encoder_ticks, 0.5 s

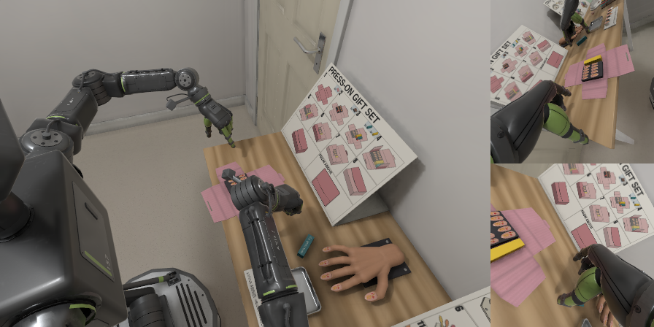R joints 77 27 -79 107 44 -85 58, 513 -45 869, 5 -13 -99, 96 28 1, 55, tips 15 -1 124, 14 95 125, 6 43 74, -10 40 66, -22 39 59. L joints 64 71 -63 98 109 -60 -43, 475 293 872, 5 -8 -100, -48 87 -10, 63, tips 15 6 125, 15 -100 126, 6 -44 74, -10 -40 66, -22 -39 59. Torso joints 330. Base. Camera 265 -346 1548, 27 58 -77, 90 -44 -2
2928,2353,1145,3260,2550,1080,2708,55,15,-1,124,14,95,125,6,43,74,-10,40,66,-22,39,59,2778,2851,1328,3162,3292,1369,1559,63,15,6,125,15,-100,126,6,-44,74,-10,-40,66,-22,-39,59,330,0,0,2048

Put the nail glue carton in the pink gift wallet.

2929,2499,1153,3242,2613,1223,2442,55,15,-1,124,15,95,125,6,43,74,-10,40,66,-21,39,59,2778,2852,1329,3161,3293,1368,1557,63,16,6,125,15,-99,126,6,-44,74,-10,-40,65,-21,-39,60,330,0,0,2048
